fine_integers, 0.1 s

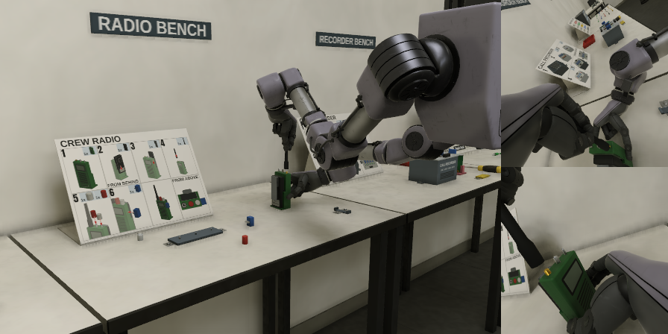R 678 105 844, -14 85 -50, 99 17 1, 54, tips 15 13 124, 24 82 126, 5 81 125, -12 43 55, -28 40 51. L 654 103 1007, 5 -1 -100, -59 81 -4, 0, tips 15 -40 123, 21 -51 124, 5 -54 124, -12 -43 56, -28 -41 51. Base. Camera -640 875 1229, 88 -43 -19, -44 -90 -1
67797,10453,84449,-14198,-16989,-8320,5386,1529,1278,12422,2364,8178,12572,500,8149,12514,-1177,4270,5549,-2773,4008,5085,65351,10349,100712,-9656,29421,-466,0,1547,-3954,12315,2077,-5099,12438,500,-5431,12448,-1180,-4313,5569,-2783,-4056,5101,0,0,0

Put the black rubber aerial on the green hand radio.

67707,10491,84353,-14199,-16989,-8314,3891,1806,4681,11620,2465,6585,12376,400,6390,12103,-1166,4275,5542,-2752,4016,5078,65253,10297,100730,-11558,28715,-422,0,1560,-5231,11852,2077,-4760,12311,500,-4335,11803,-1172,-4321,5571,-2764,-4066,5103,-1,2,-1
